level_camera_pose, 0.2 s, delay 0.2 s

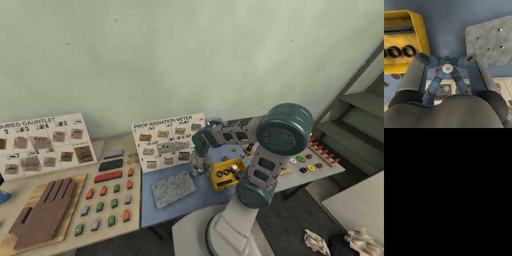R 46 649 364, 0 100 0, -84 0 54, 19, tips 0 -19 157, 18 0 157, 0 19 158, -20 0 157. Base. Camera 724, 0 68 74, 100 0 0
R511662341500600500416500554019t500500500i500500500m500500500r500500500 B500500500

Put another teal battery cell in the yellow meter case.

R515642346500600500416500554005t500519490i472500483m500471482r529500483
